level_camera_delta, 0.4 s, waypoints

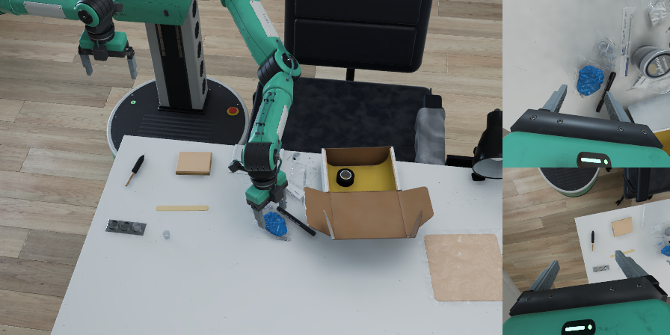R -414 1250 1376, 0 100 0, 99 0 -16, 110. L -1 1523 1103, 13 98 -12, 67 0 74, 74. Camera 1585, -3 77 64, 100 4 0

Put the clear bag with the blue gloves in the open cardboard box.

R500500500500500500500 L497544501
